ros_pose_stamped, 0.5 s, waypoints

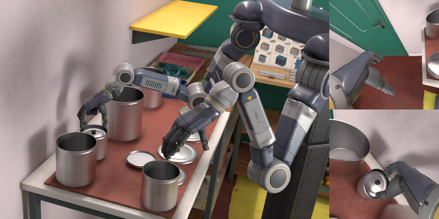R 594 -350 140, -3 0 -100, 96 -28 -3, 65, tips 14 6 126, 19 92 127, 4 78 123, -10 40 64, -21 39 58. L 459 202 338, 0 0 -100, -100 0 0, 96, tips 15 12 123, 21 -106 124, 4 -106 125, -13 -107 122, -28 -104 102. Base. Camera 896 1106 910, -34 -84 -42, -94 33 9
right_pose: {position: {x: 0.5943, y: -0.3495, z: 0.1399}, orientation: {x: -0.800, y: -0.599, z: 0.012, w: 0.007}}
right_gripper: {position: 0.0646}
right_thumb: {thumb_x: 0.0140, thumb_y: 0.0057, thumb_z: 0.1257}
right_index: {index_x: 0.0193, index_y: 0.0923, index_z: 0.1272}
right_middle: {middle_x: 0.0037, middle_y: 0.0783, middle_z: 0.1228}
right_ring: {ring_x: -0.0099, ring_y: 0.0403, ring_z: 0.0645}
right_little: {little_x: -0.0207, little_y: 0.0391, little_z: 0.0581}
left_pose: {position: {x: 0.4588, y: 0.2018, z: 0.3376}, orientation: {x: 0.707, y: -0.707, z: -0.001, w: 0.001}}
left_gripper: {position: 0.0960}
left_thumb: {thumb_x: 0.0150, thumb_y: 0.0120, thumb_z: 0.1231}
left_index: {index_x: 0.0211, index_y: -0.1057, index_z: 0.1242}
left_middle: {middle_x: 0.0040, middle_y: -0.1062, middle_z: 0.1253}
left_ring: {ring_x: -0.0126, ring_y: -0.1069, ring_z: 0.1215}
left_little: {little_x: -0.0282, little_y: -0.1044, little_z: 0.1022}
base: {forward: 0.0000, left: 0.0000, turn_left: 0.000}

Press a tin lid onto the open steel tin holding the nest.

right_gripper: {position: 0.0957}
right_thumb: {thumb_x: 0.0154, thumb_y: -0.0120, thumb_z: 0.1235}
right_index: {index_x: 0.0237, index_y: 0.1053, index_z: 0.1242}
right_middle: {middle_x: 0.0063, middle_y: 0.1059, middle_z: 0.1253}
right_ring: {ring_x: -0.0099, ring_y: 0.0405, ring_z: 0.0658}
right_little: {little_x: -0.0206, little_y: 0.0391, little_z: 0.0597}
left_pose: {position: {x: 0.4588, y: 0.2017, z: 0.3376}, orientation: {x: 0.707, y: -0.707, z: 0.000, w: 0.001}}
base: {forward: -0.0001, left: 0.0000, turn_left: 0.000}
